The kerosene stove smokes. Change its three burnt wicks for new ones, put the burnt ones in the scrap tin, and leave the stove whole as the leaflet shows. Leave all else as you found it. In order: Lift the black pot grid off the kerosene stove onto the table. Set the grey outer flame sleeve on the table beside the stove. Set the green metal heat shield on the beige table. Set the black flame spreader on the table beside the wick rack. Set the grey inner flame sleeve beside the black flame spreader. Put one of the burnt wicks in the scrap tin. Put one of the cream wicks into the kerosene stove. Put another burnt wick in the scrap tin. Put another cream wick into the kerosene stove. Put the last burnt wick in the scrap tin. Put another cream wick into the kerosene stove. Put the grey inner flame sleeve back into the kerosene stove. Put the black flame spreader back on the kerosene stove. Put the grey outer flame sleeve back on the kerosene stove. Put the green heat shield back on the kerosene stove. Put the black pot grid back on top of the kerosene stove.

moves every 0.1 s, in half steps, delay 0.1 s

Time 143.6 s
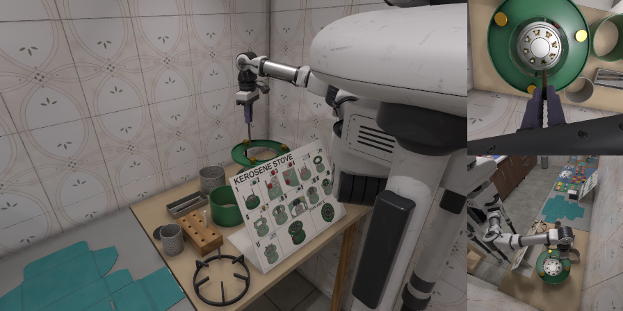C527 R511591502501600501453501412008e579551447

R438498462505468488500
R435502460505468488500
R433502458503468490500
R432502460505468491500
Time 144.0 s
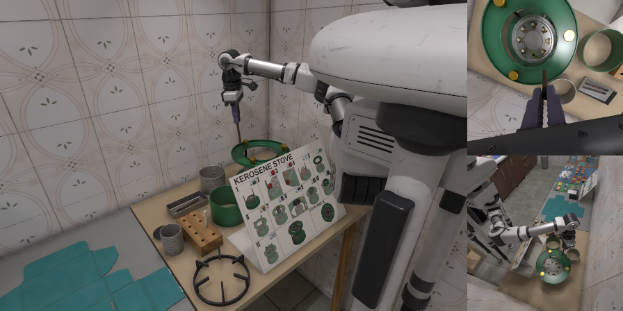C527 R498590494509600505477507403008e570548447

R431504461505466491500
R430506463505466488500
R433512465505468488500
R435518465505468488500
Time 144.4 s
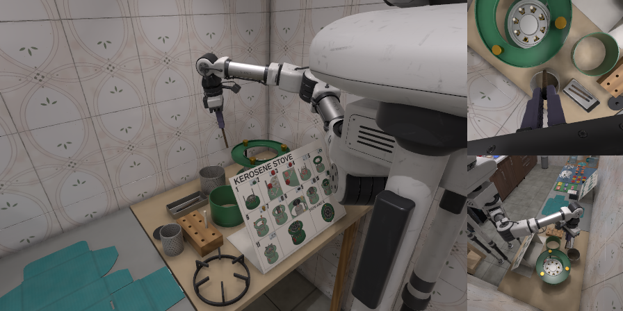C527 R483590486515598511503511401008e558547448

R435526465504470485500
R433534465505474481500
R434548467508476478500
R436560468507476475500
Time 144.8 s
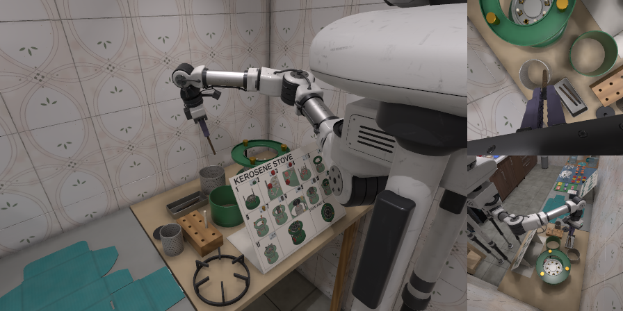C527 R469596478523596518526512404008e543548446

R437568469507476475500e408514474
R438570472507478475500
R438568475507478475500
R439570473507478475500e404536453
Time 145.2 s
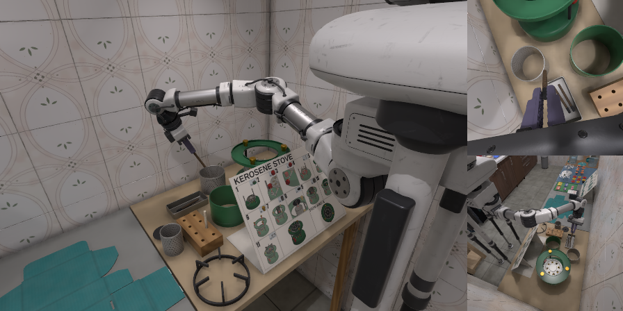C527 R455610472536589528544510411008e523552441

R445570476506478477500e411532448
R454568480508480478500e421542451
R470568489508488484500
R487564494509496489500
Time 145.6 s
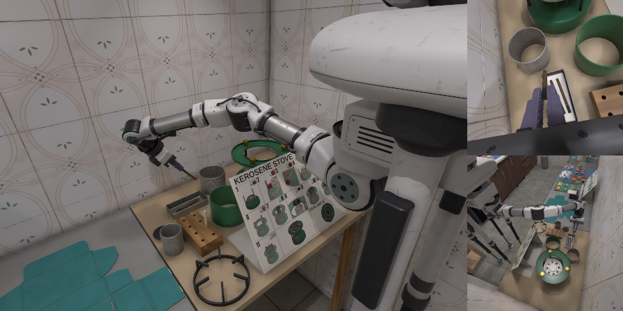C527 R443625467547579539559505419008e503561430

R497552500506500492500
R499536502505500494500
R500518503
R500506500
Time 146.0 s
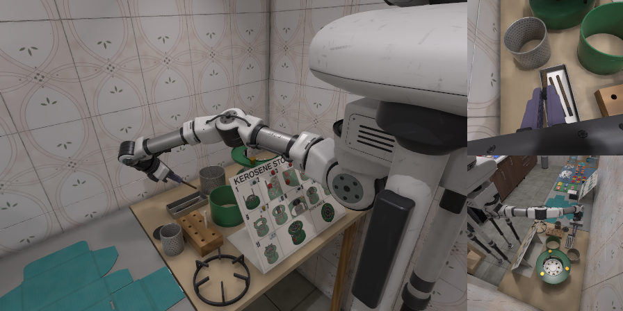C527 R441636467552574543560504420008e497569426

R502500501502500501500
hold
hold
R498510499
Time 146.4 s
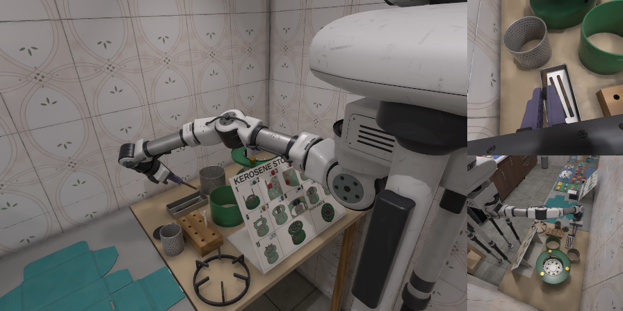C527 R441637467552573544561505421008e497570426

R498520499
R501534498
R501540498
R500536500
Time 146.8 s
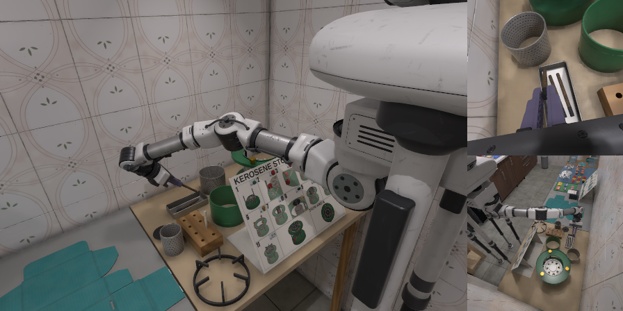C527 R441641466552573544561505421008e496572425

R500526500
R500514500
hold
hold
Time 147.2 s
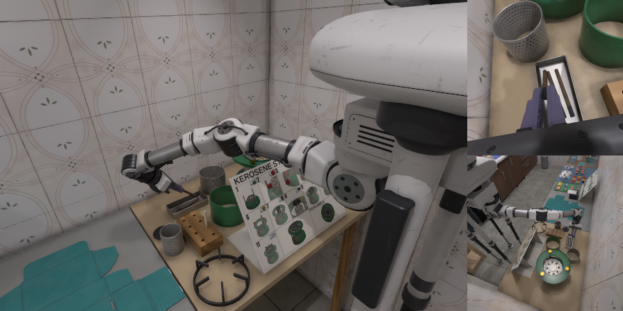C527 R441647466552573544561505421008e495576424

hold
R500500500500500500517
hold
hold
hold
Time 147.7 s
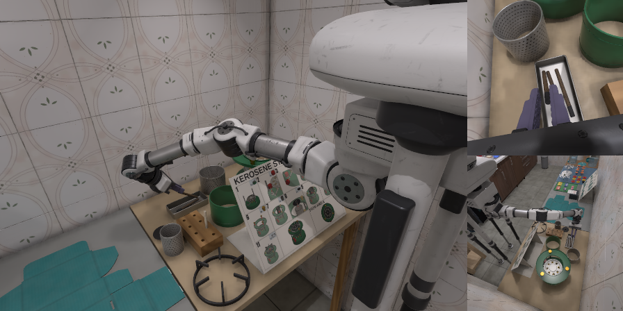C527 R441647466552573544561505421022e495576424

hold
hold
hold
hold
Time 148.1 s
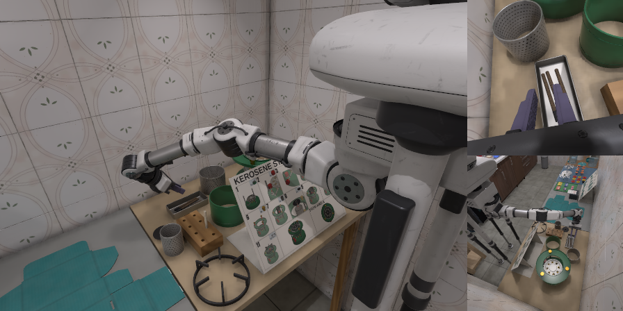C527 R441647466552573544561505421025e495576424

R506488489498504506497
R513476477493508515500
R522462467489510522507
R529454459487514525500
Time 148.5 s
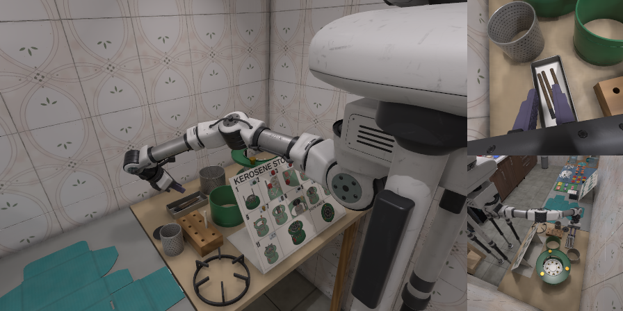C527 R443644463548578540557507418022e499572428

R530450454486516530500
R531452453486516530500
R532460449486518527500
R532470446486520527500
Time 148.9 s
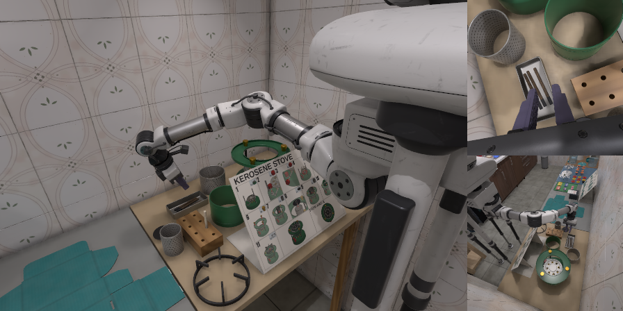C527 R450633453533590528546511412022e516561439

R537478442487524525500
R542482439487526523500
R544488437485526521500
R541490438485526521500
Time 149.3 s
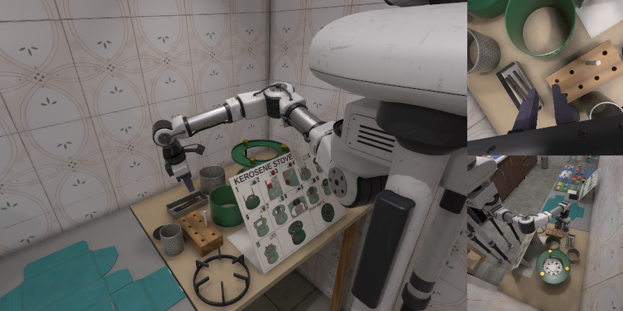C527 R458629440519597515529509405022e532556446

R541490438485526521500
R541492438485526521500
R534502445488524518500
R527516458490518515500
